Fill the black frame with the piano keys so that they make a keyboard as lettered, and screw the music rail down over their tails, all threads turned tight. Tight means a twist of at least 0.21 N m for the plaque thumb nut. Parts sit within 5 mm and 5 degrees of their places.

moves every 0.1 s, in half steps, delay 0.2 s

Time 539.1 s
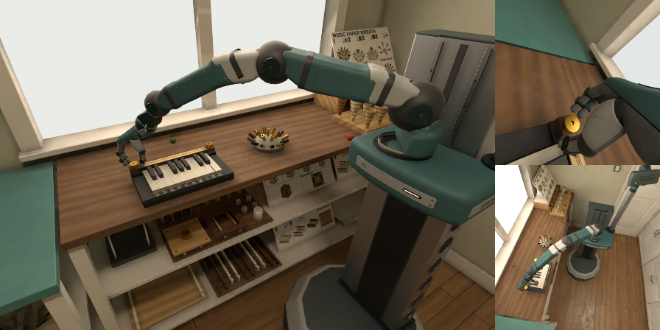C531 R407625450499600498403500525042t515518624i524575625m506576626e516541429

R500500496521472497500
R500500496522472499500
R500500496522472499500
R502500494522472499500
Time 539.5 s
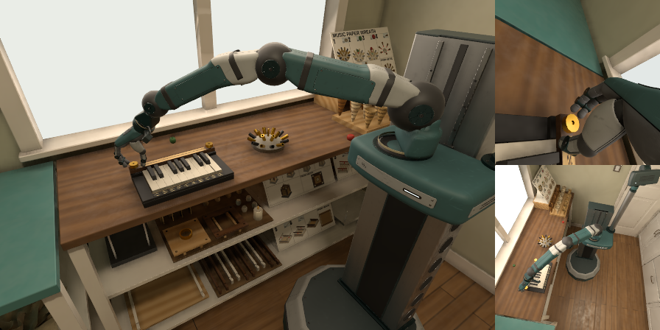C531 R407625450500599514400500503042t515518624i524575625m506576626e516541428

R500500496521474501500t500506500i500494500m500494500
R502500497515480502500t500512500i500488500m500488500
R503500499511488502500t500512500i500488500m500487500
R500500500t500511500i500488500m500488500
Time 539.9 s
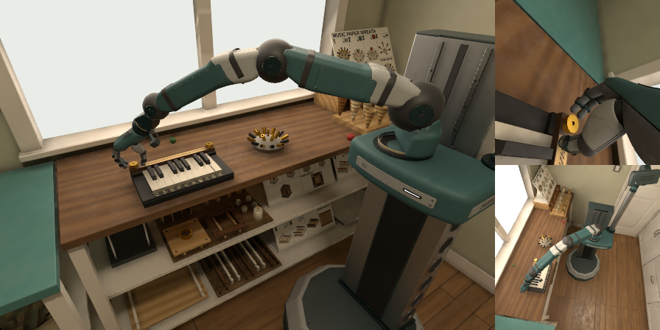C531 R407625450495596528401500484032t515523624i524570626m506570626e516539427

R500500500498502499500t500506500i500498499m500499499
R501500503489512498500t501512496i498492497m500494496
R500500504482522498500t503526489i497486494m499488493
R500500504479524499500t505535482i497479492m499481491
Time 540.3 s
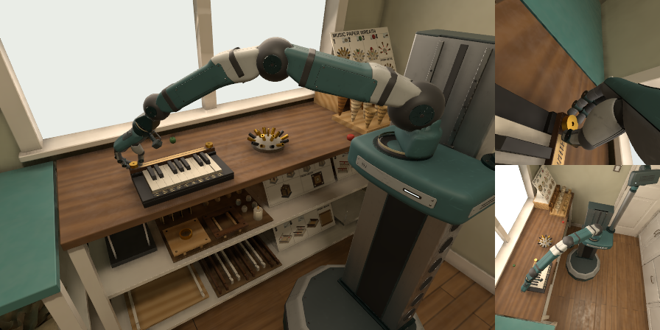C531 R407625450496596527401500486021t515530625i524566626m506564625e516539427

R500498504481524500500t505534483m499483492
R500498504481524500500t506535484i496478493m500483493
R499498502481526500500t505528488i496482494m500487495
R501498503482526503500t506524491i496484495m500489496
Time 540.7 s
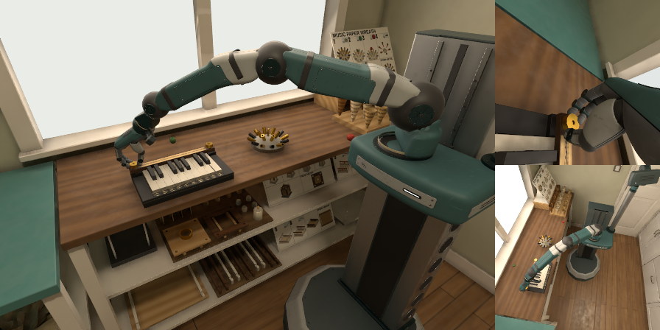C531 R407625450500599513400500504016t513531623i525564625m506562624e516541428

R501498503483524504500t507527489m499488495
R501498503490514501500t508530487i497483494m499486494
Rt509534485i497481493m499484493
Rt510535483i496480492m498483492
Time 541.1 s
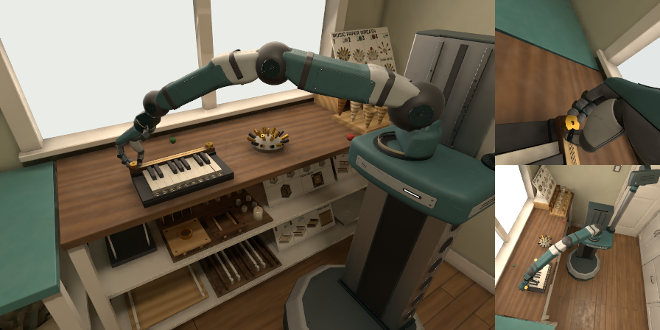C531 R407625450500600502402500520016t512531623i524563625m507562625e516541429

Rm498483492
Rt511535483
R500498500
hold
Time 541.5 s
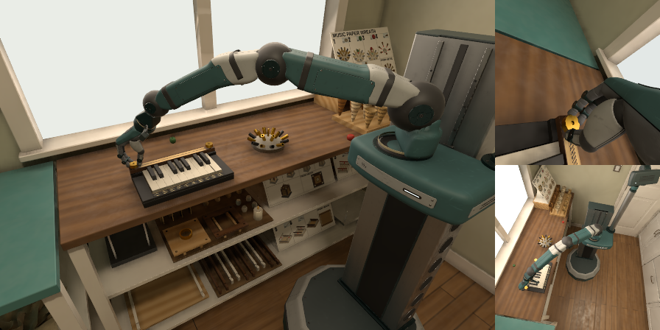C531 R407625450500600502402500520016t512531623i524563625m505561624e516541429

R502496501
hold
hold
R501496503497506501500
R501496503494510501500
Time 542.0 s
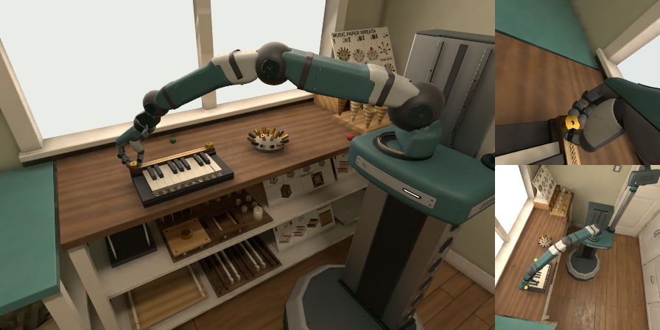C531 R407625450500600502402500520016t512531623i524564626m505561624e516541429

R501496503492510502500t512536482i497479491m500485493
R501496503492510502500
R502496501493510503500
R502496501493510503500
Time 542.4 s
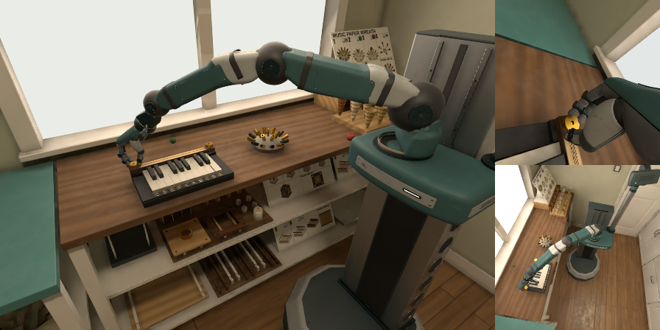C531 R407625450499600497403500526016t512531623i524563625m505561624e516541429

R502496501493510500500
R500498500493510500500
R500498500493510503500
R502496501493510503500
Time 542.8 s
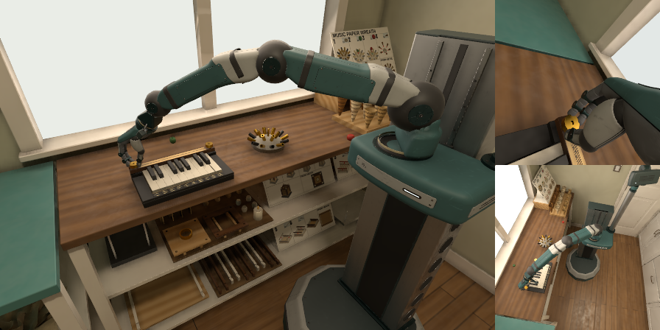C531 R407625450498600493405500533016t512531623i524563625m505561624e517541429

R502496501493510503500
R502498501493510503500t513536482
R500498500493510503500
R500498500493510503500
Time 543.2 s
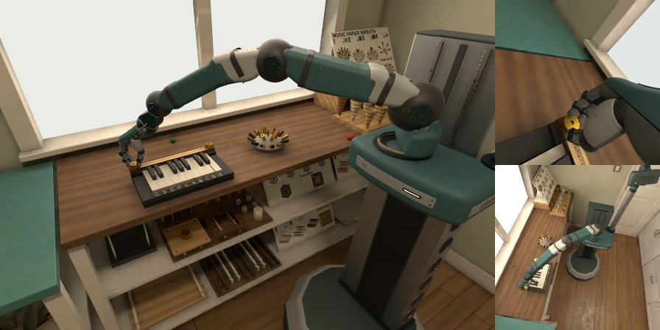C531 R407625450495599489408500539016t512531623i524563625m505561624e517539430

R500498500493510503500
R500498500493510503500
R500498500493512503500t514536482i496478491m500485494
R500498500492512505500
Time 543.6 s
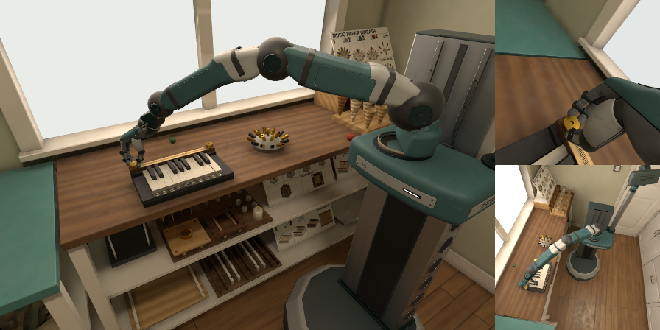C531 R407625451492598484411500545016t512531623i524563625m505561624e517539430

R500498500492510505500
R500498500493510503500
R500498500493510503500
R500498500492510505500t512528489i497483494m501489496
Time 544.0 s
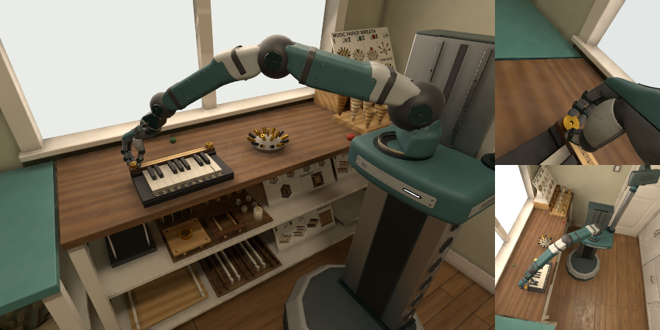C531 R407625451488597480414500551016t512531623i524563625m505561624e518537430

R500498500495508504500t504510498i499494499m500497499
R499498497496504502500t500499500i500501500m500502500
R499498497497504501500t500497500i500503500m499504500
Rt501495500i500505500m500505500
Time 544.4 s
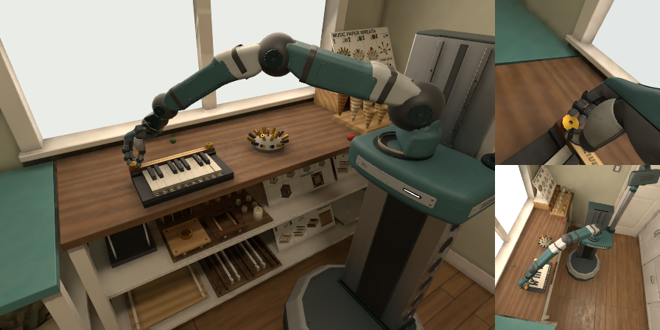C531 R407625451484596477417500556017t512530624i524564626m505561625e518536430

Rt503487500i500513499m501514500
R500502500t504486500i500509499m502515500
Rt503492500m501509500
Rt502499500m501502500
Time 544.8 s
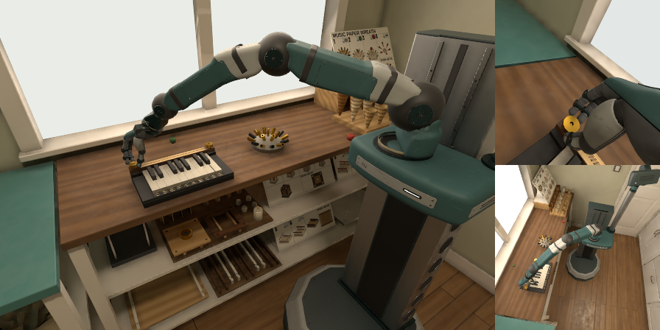C531 R407624450484596476418500557035t513522624i524573626m505571625e518536430

hold
Rt500502501
hold
R502502501
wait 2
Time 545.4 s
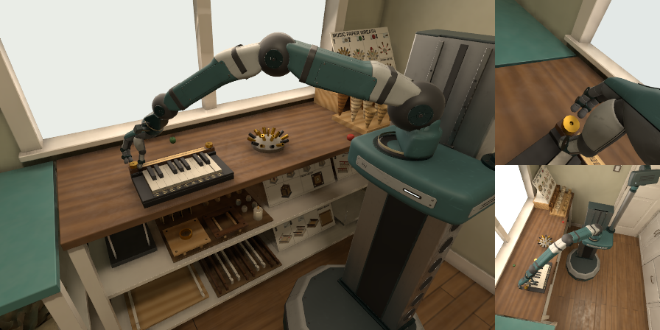C531 R407625450484596476418500557042t515518624i524576625m506576625e518536430

hold
R497500498508488495500
R496498495517476492500
R496498495520472491500
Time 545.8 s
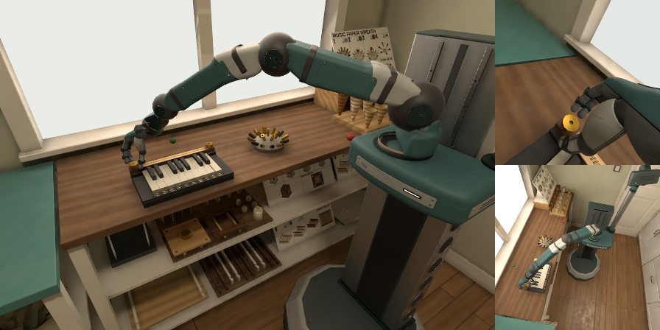C531 R407625451486597478416500554042t515519625i524576625m506576625e518537430

R498498496520472491500
R499500497520472491500
R498500496520472491500
R498500496519472493500
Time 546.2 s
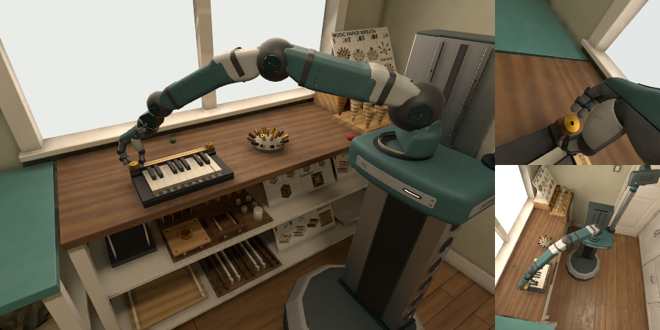C531 R407625450496600491406499535042t515519625i524576625m506576625e517540429

R499498497519472496500
R499500497521472497500
R499500494520472498500
R499500494520472498500
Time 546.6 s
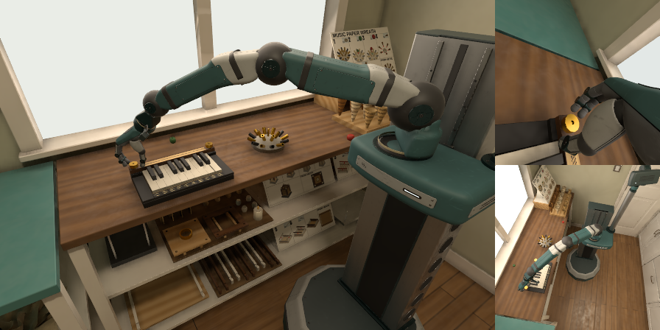C531 R407625450501600506401500514042t515519625i524576625m506576625e516541429

R500500496522472499500
R503500495522472499500
R503500495521474501500t500506500i500495501m500495501
R502500497517480503500t500512500i500489501m500489501
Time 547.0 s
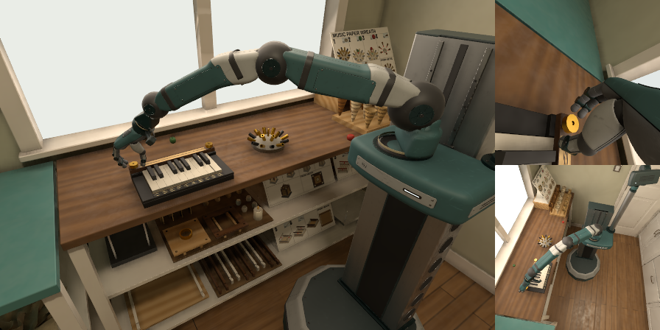C531 R407625450498598522400500492042t515519625i524576625m506576625e516540427

R501502498511488502500t500512500i500489500m500488500
R500500500t500512500i500487500m500487500
R499498502498502499500t501509497i499494498m500496498
R499498502494508498500t502523491i498489496m499491495
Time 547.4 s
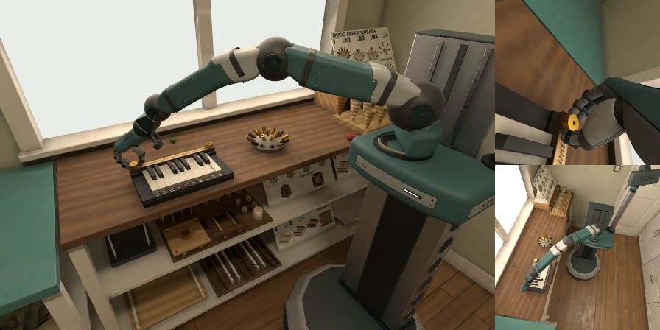C531 R407625450494595530402500482022t515528625i524566626m506565626e517538427

R501500503489514498500t504536483i497483493m499485491
R498498503487518499500t505537482i497481493m499484492
R498496503487518499500t505537482i497480493m499482492
R498496503487518499500
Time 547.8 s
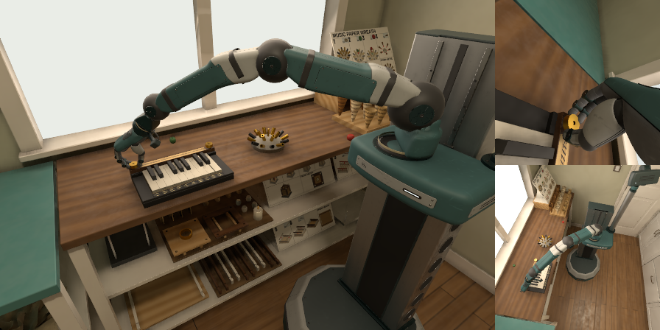C531 R407625450498597523400500491018t515531624i524564625m506564625e516540427

R500498504487518501500m500482492
R498498503487516501500
R498496503487516501500
R498498503487516501500
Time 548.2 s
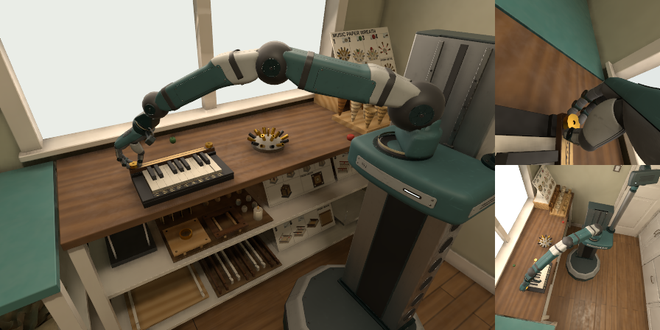C531 R407625450500599513400500504017t514531624i525564625m505562624e516541428

R498498503487518501500
R500498504487518501500
R500498504489516503500t508537482i495481492
hold
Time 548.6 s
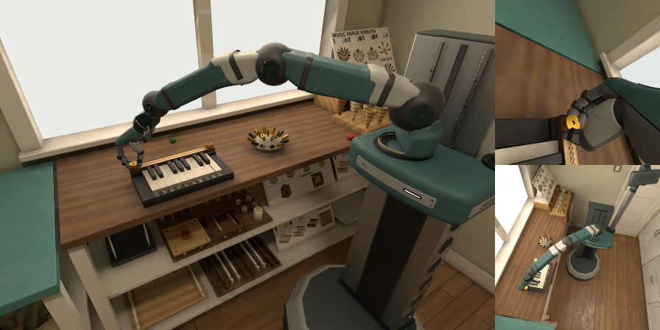C531 R407625450500600504401500516017t512531624i526563625m506563624e516541429

R499498502497504501500
R499498502498502499500
Rt510537482m500484493
hold
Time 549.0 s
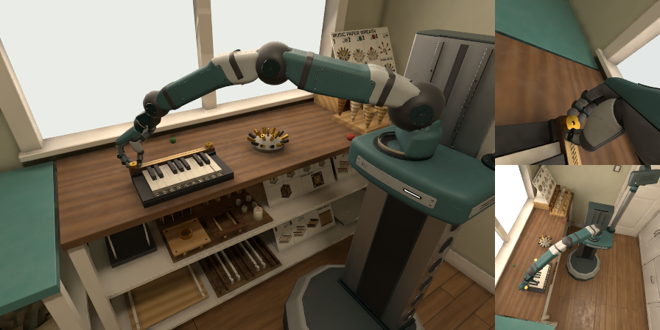C531 R407625450500600501402500520017t511531624i525563625m506563624e516541429

hold
R499498502497504501500
R501498503494508501500t511537482i496480492
R501498503493510500500
R499498502493510500500
